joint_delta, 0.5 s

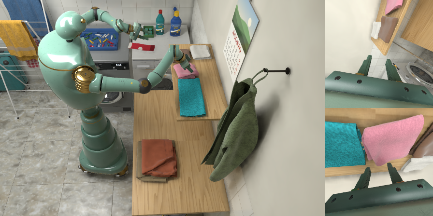R joints 78 25 -61 64 74 -92 -114, 685 -229 1329, 58 -6 -81, 10 100 -1, 48. L joints 76 47 -76 124 48 -78 4, 533 128 1381, 87 -26 -42, -42 5 -91, 40. Torso joints 597. Base. Camera 0 -1224 2450, 27 54 -80, 91 -41 3

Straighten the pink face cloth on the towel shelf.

R505473499434483539456501 L500500500498500502499500 B500500500
